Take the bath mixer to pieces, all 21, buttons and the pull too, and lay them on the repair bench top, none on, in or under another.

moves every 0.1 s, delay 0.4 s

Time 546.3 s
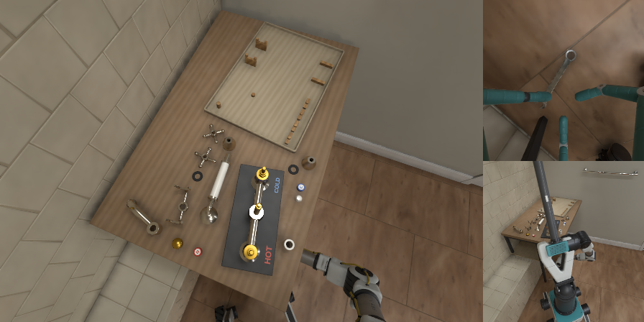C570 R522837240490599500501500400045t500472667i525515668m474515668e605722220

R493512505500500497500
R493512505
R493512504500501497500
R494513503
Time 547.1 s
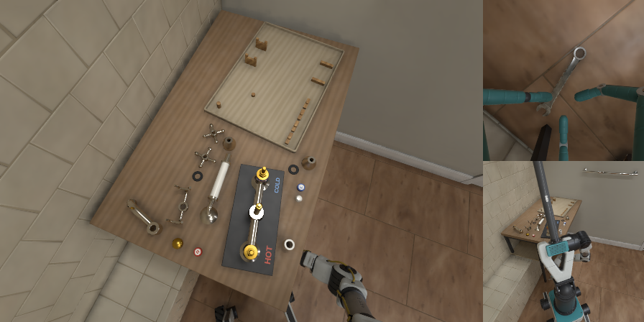C570 R517846243496600500499500400042t500473667i523514667m476514668e593725221

R498511501500501498500
R499508500
R499506500
R500504500500500499500
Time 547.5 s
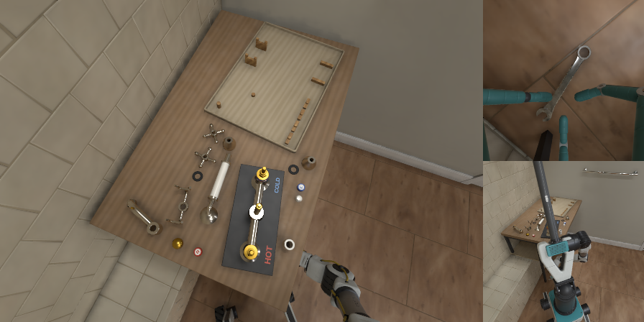C570 R516851244499600500500500400042t500473667i523514667m476514668e587726221

R500503500
hold
R500500500
hold
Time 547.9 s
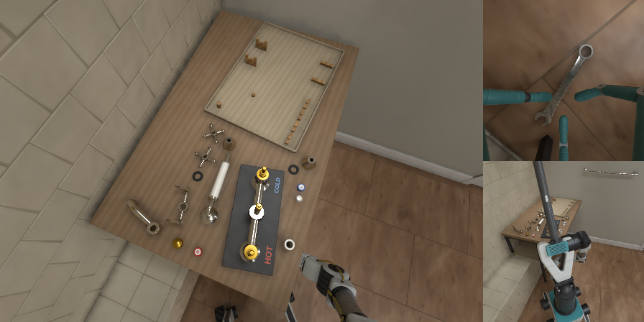C570 R516854245500600500499500400042t500473667i523514667m476514668e584727221

hold
R499505500500501500500
R499512500500502500500
R499521499e480501504
R500525500e477499507
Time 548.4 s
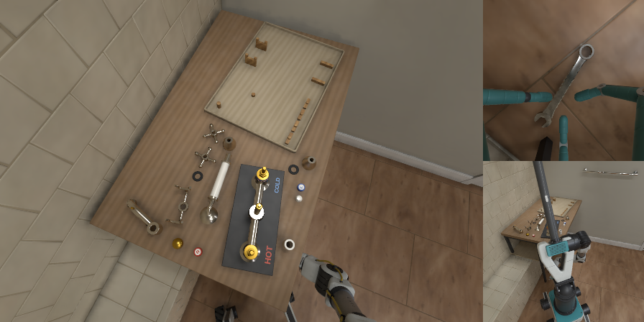C570 R516854245500600500499500400042t500473667i523514667m476514668e584727221

R500522500e477499507
R501517501501500500500
hold
R500503500
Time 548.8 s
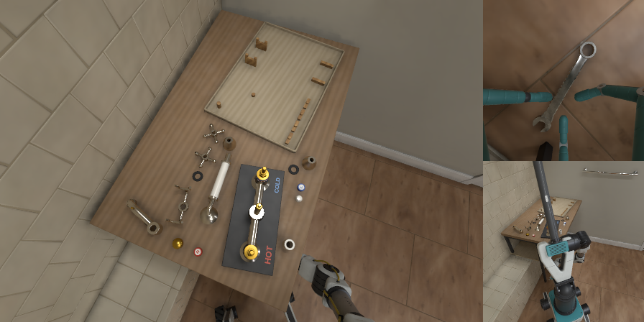C570 R515860244500600499497499400042t500473667i523514667m476514668e579727222

R500500499
hold
R500499499
hold
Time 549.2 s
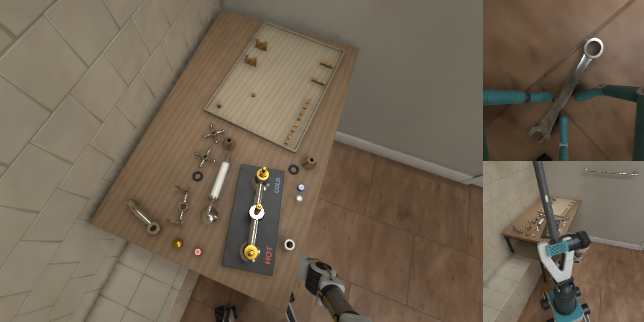C570 R516865245500600500497500400042t500473667i523514667m476514668e575727223

R500499500
R500501500
R500503500
R500504500
R500504500
R500504500
R500504500
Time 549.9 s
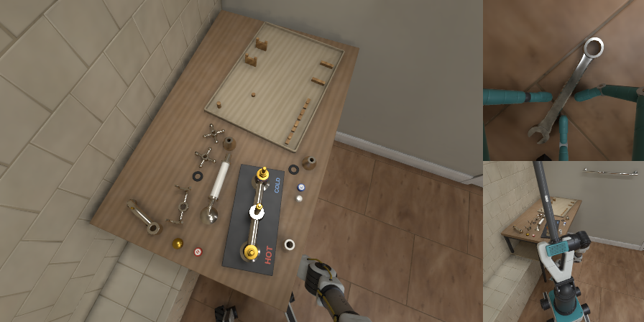C570 R516865245500600500497500400042t500473667i523514667m476514668e574727222

R500504499
R500504499e490498504
R500498500e498500500
R500498499i500500501
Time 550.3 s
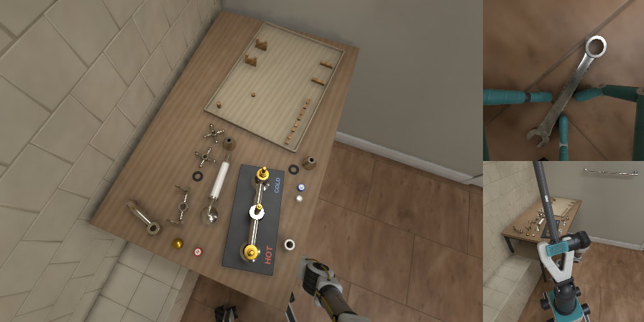C570 R516867245500600500497500400042t500473667i523514667m476514668e571727222

Rt500499502
hold
hold
hold
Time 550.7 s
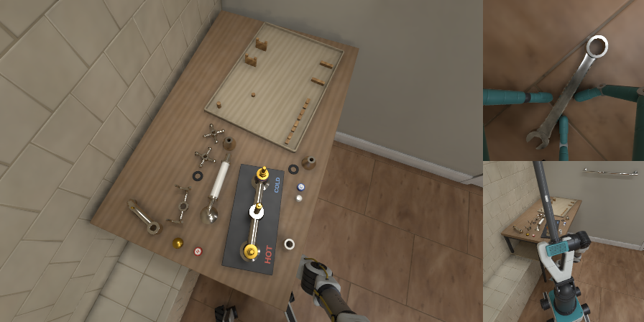C570 R515868245500600501497501400041t500473667i523514667m476514667e571727223

Rt500502500i497498500m502499500
Rt500505500i496497500m504497500
Ri496497500
Rt500505500i495497500m504498500
Rt500505500i495498500m504498500
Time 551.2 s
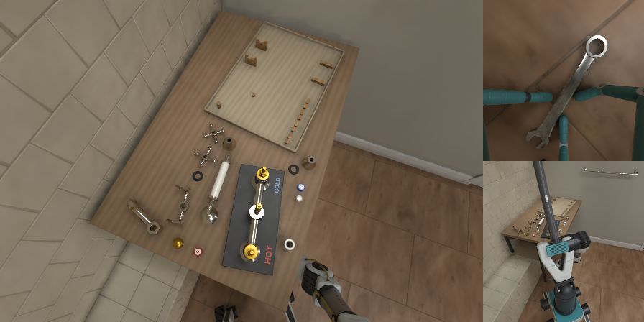C570 R515868245500600500497500400041t500473668i523513668m477514667e571727222

Rt500505500i495498500m504498500
Rt500505500i499500500m504497500
Rt500499500m504497500
Rm504497500
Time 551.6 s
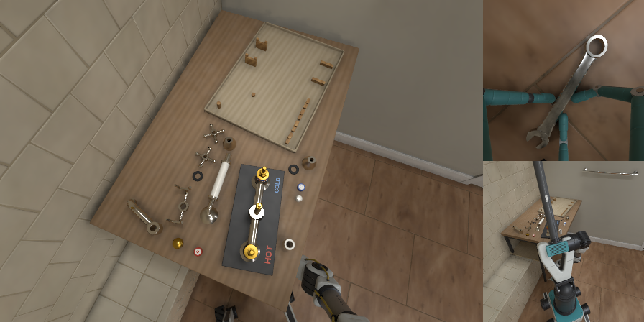C570 R515868245500600500497500400028t500479667i517510668m482511667e571727222

Rm504497500
Ri500499499m500499499
Rt500503499i497497498m503497498
Rt500506497i494496496m505496496
R500500500t500507496i492495496m507495495
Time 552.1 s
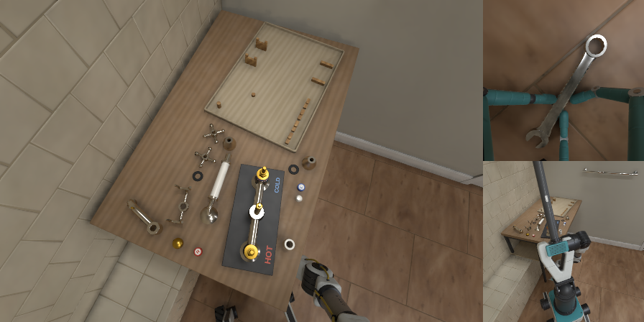C570 R515868245500600500497500400024t500480667i516510668m486509668e571727222

R500500500i494496497m506495496
Rt500506498
R500500500t500503500i500498500m501497500
hold
hold
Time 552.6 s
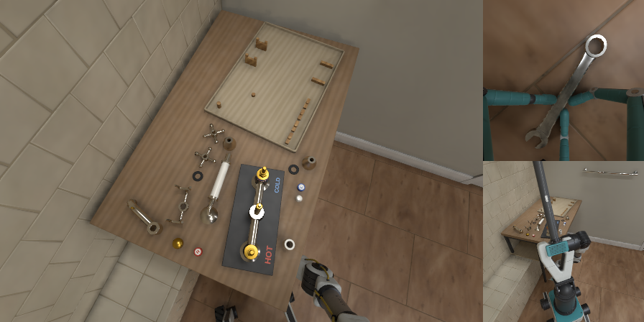C570 R515868245500600500497500400018t500481666i511508665m490508665e571727222

R500499500
Rt500504498i498497499m502496499
hold
Rt500505498m503495499
Rt500506498i497496498m504495498
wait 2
R500496500
R500494499
R500491499499500500500t500505498i498497498m502496498
R501490499t500502499i499498499m500497499
R501489500t500503499i499498499m501497499
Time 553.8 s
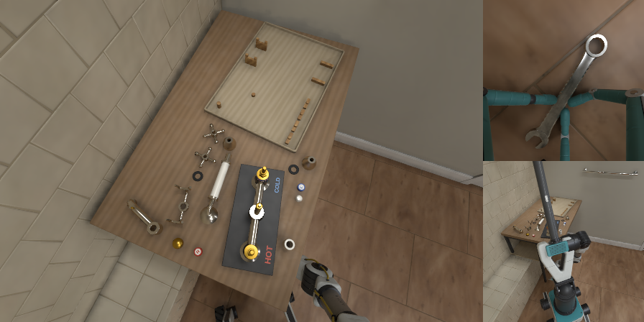C570 R515868245500600500497500400017t500481666i511508665m491509666e571727222

R500488500t500504499i498497499m502497499
R500488500t500503499i497498499
R500489499t500503499i496498499m503498499
R501491500t500500503i500500503m500500503
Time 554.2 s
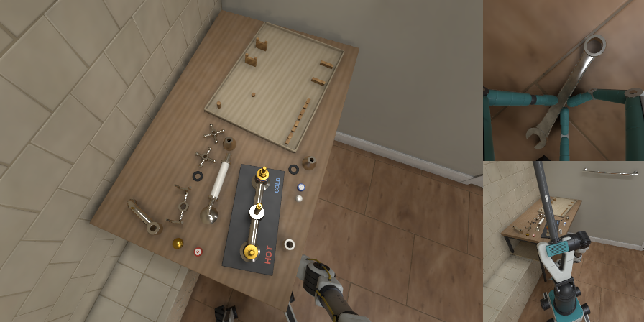C570 R516865244500600500497500400015t500483666i510507665m491507665e574727223

Rt500501503i499499503m501499503
Rt500502503i498499503m502499503
Rt500504501i497498501m504498501
Rt500505500i496498500m504498500
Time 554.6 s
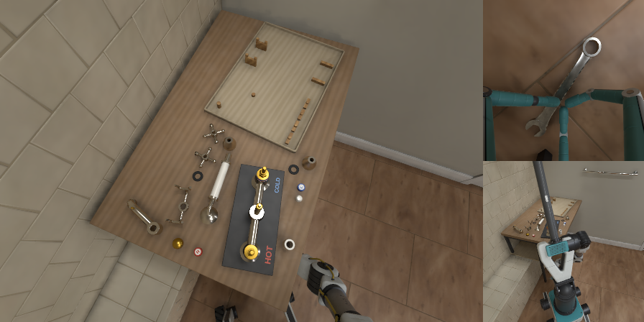C570 R516862245500600499497499400005t500488664i507504664m494504664e577727223

R501496500t500505500i496498500
R502490500t500505500
R508481499t500501499i498499498m503499498
R520472499t500503497i495497496m506497496
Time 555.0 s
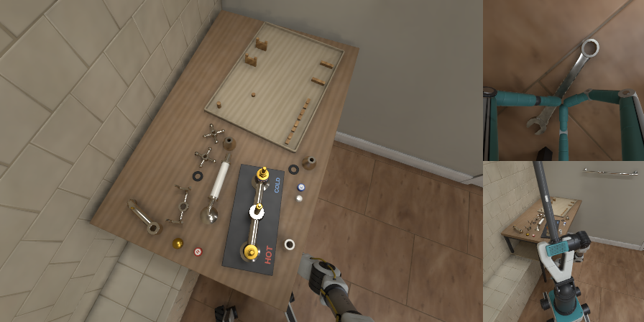C570 R516861244500600499497499400002t500490668i506503668m495503668e578727223

R531469499
R538474499
R536483499t500503499
R529491499
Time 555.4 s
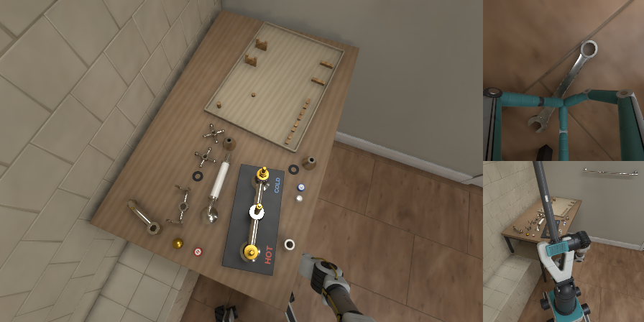C570 R517858245500600500497500400000t500493668i506503669m495502669e584726224

R518495500
R509497500
hold
hold
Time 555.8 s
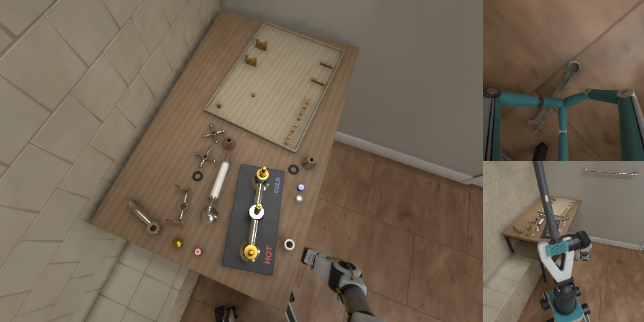C570 R528850245500600500497500400000t500494667i506502668m495502668e598722224

hold
Ri495498498m506498498
Rt500498504i502502507m498502507
Rt500467527i525515526m475515526
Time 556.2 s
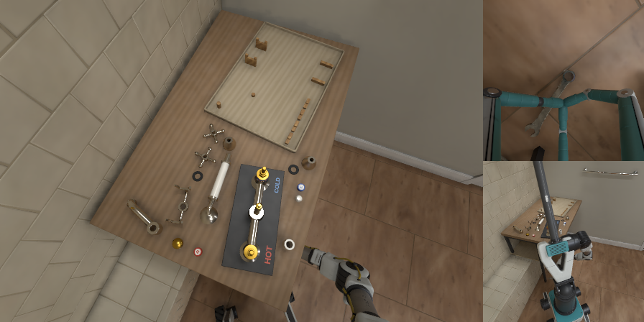C570 R532849245500600499497499400000t500494668i506502668m495502668e600722224

Rt500433533i556533532m443533532
Rt500427522i567539520m432539520
Rt500448504i544525505m455526505
Rt500477498i520512498m479512498
Rt500492498i509505498m491505498
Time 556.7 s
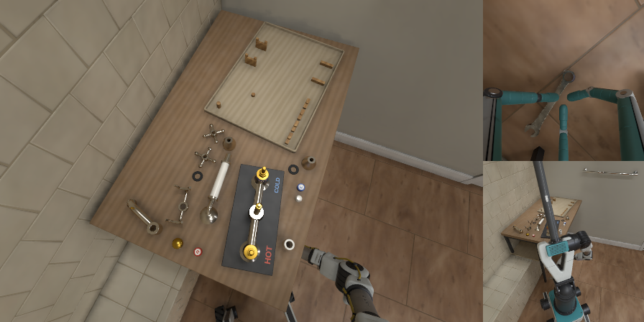C570 R532849245500600499497499400067t500456696i534519696m467519696e600722224

Rt500498499
Rt500501500i500500499m500500499
Rt500507500i492496500m507496500
Rt500512500i490494500m510495500
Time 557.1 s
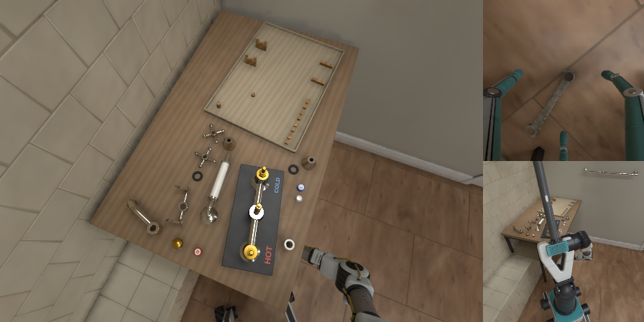C570 R532849245500600499497499400174t500405700i580546700m419546701e600722224

Rt500511500i490494500m509495500
Rt500511500i491494500m509495500
Rt500512500i490495500m509495500
Rt500511500i490495500m509495500
Rt500511500i490495500m509495500
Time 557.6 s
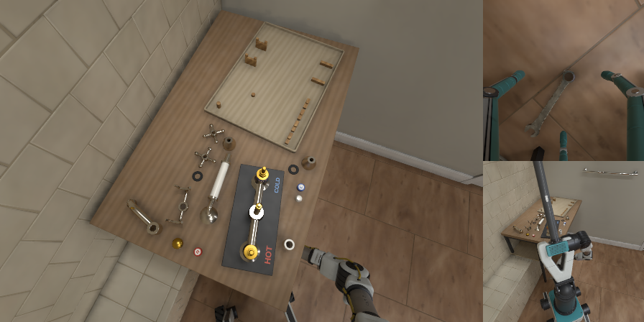C570 R532849245500600499497499400157t500414700i573542700m426543700e600722224

Rt500511500i490494500m509495500
Rt500511500i490494500m509495500
Rt500511500i490494500m509495500
Rt500512500i490494500m509494500
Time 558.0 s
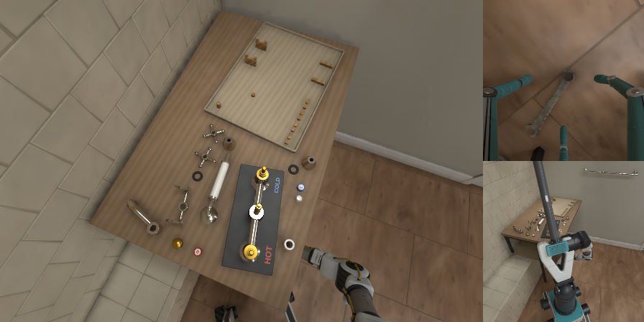C570 R532849245500600499497499400129t500429700i560535700m438536700e600722224

Rt500512500i490494500m509494500
Rt500512500i490494500m510494500
Rt500512500i490494500m510494500
Rt500512500i490494500m510494500
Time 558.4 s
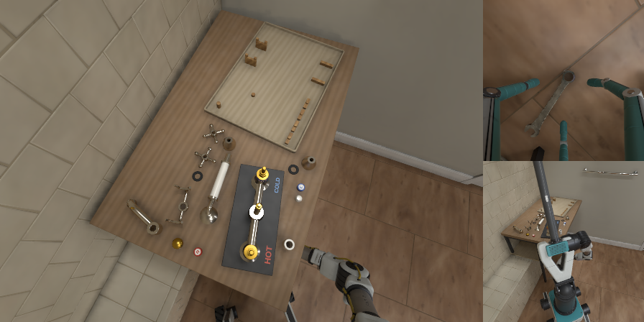C570 R532849245500600499497499400100t500444700i548528700m449529700e600722224

Rt500512500i489494500m511494500
Rt500512500i489494500m511494500
Rt500506500i490494500m511494500
Rt500506500i495497500m505497500
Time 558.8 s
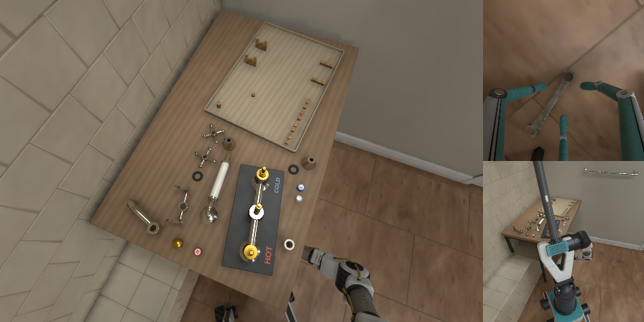C570 R532849245500600499497499400070t500460700i535520700m462522700e600722224

Ri497498500m505497500
Rt500504499i496497499m505497499
Rt500501500i499499500m503498500
hold
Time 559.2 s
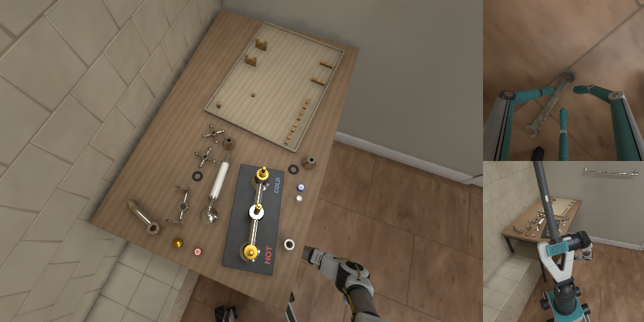C570 R532849245500600499497499400041t500473700i522513700m475514700e600722224

Ri502501500
hold
hold
hold
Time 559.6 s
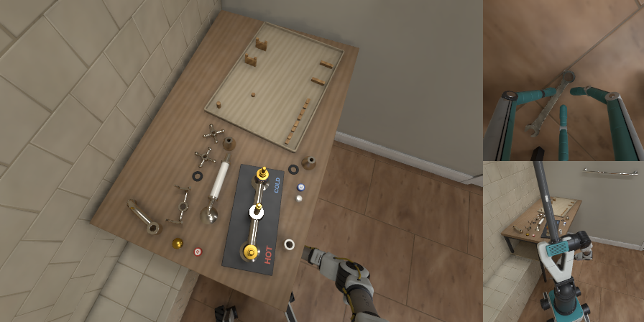C570 R532849245500600499497499400033t500477700i519511700m479512700e600722224

R501504500501502500500
R501509501501504500500
R501515501501505500500
R500517501
R500516500500502500500
R500513500
hold
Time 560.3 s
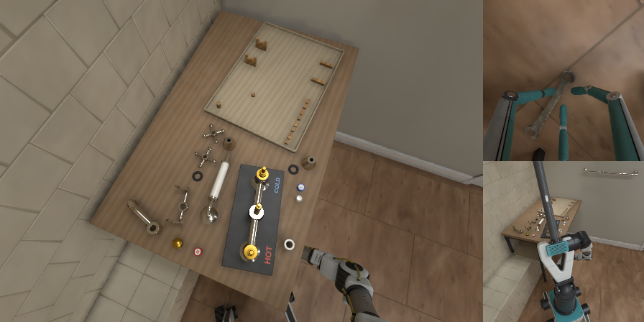C570 R532851245500600500495500400034t500477700i520512699m479512700e599723223

hold
hold
R500499500
hold
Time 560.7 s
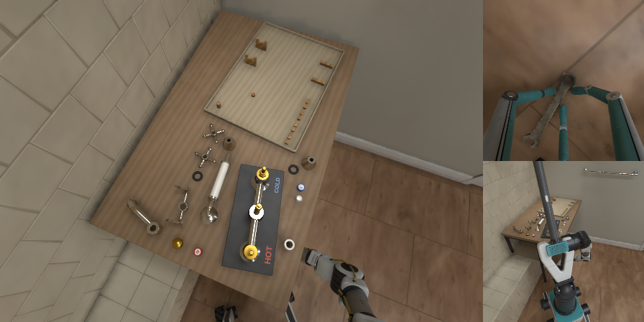C570 R532857245500600500492500400034t500477700i520512699m479512700e595724222

hold
R500500500
R500501500
R500503500
R500504500
R500504500
R499504500
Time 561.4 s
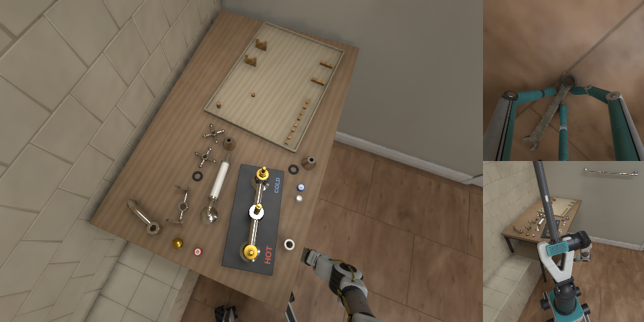C570 R532858245500600500492500400034t500477700i520512699m479512700e595724222

R499504501
R500499500
hold
hold
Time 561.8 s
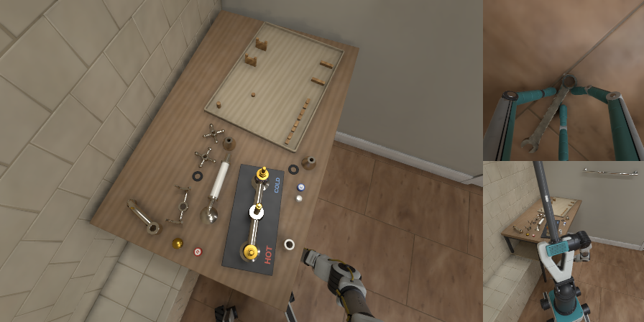C570 R532859245500600500492500400034t500477700i520512699m479512700e593725222

hold
hold
hold
Rt500501500m501499500
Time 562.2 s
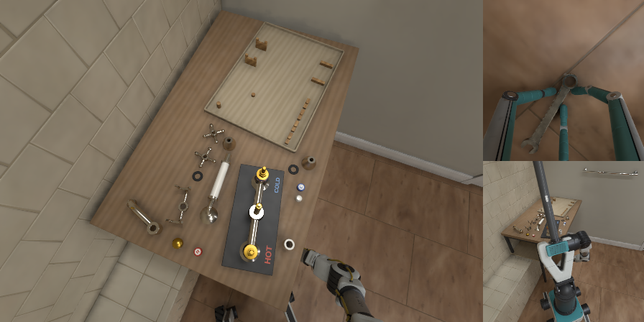C570 R532859245500600500492500400034t500477700i521512699m480512700e593725222

Rt500506500i496498500m505497500
hold
Rt500506500i496498500m505497500
Rt500501499i496497500m505497499
Ri496497500m505497499
Ri496497500m505496499
Rt500501500i496497500m504497500
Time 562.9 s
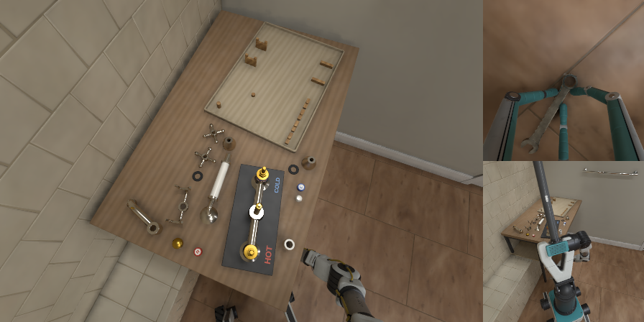C570 R532859245500600500492500400027t500481700i517511699m483510700e593725222

Rt500501500i496497500m504497500
R500500501t500501500i495496500m505497500
Rt500501500i495496500m505496500
R500500501t500503499i497498498m503497498
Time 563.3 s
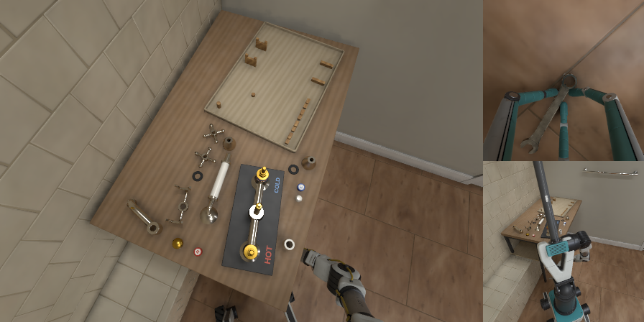C570 R532859245500600500492500400022t500480699i514509700m486509700e593725222

Rt500510497i488492495m512492495
R500499500t500518494i481488491m520487490
Rt500521493i479485490m521485490
R500499499t500520493m517486491
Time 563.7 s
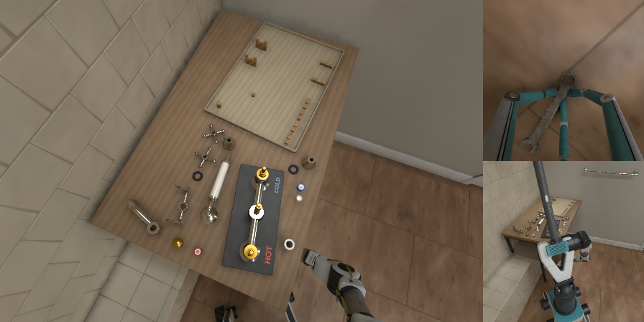C570 R532859245500600500492500400020t500479700i511507701m488508701e593725222

R500501499t500515496i485488493m515488493
Rt500514496i484487492m516487492
Rt500515496i482486491m517486491
hold
